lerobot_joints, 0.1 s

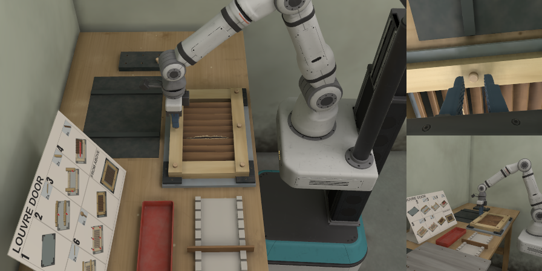R joints -14 17 111 0 52 11, 514 110 66, 0 0 -100, 5 -100 0, 26. Torso joints 380. Base. Camera 374 1135 1175, 3 -66 -75, -100 -5 0
{"j1.pos": -13.6, "j2.pos": 17.2, "j3.pos": 111.2, "j4.pos": 0.0, "j5.pos": 51.7, "j6.pos": 10.5, "grip.pos": 24, "t1.pos": 380.0, "forward.pos": 0.0, "left.pos": 0.0, "turn_left.pos": 0.0}

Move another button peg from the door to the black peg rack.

{"j1.pos": -13.7, "j2.pos": 17.8, "j3.pos": 111.7, "j4.pos": 0.0, "j5.pos": 50.6, "j6.pos": 10.6, "grip.pos": 24, "t1.pos": 380.0, "forward.pos": 0.2, "left.pos": 0.0, "turn_left.pos": 0.0}
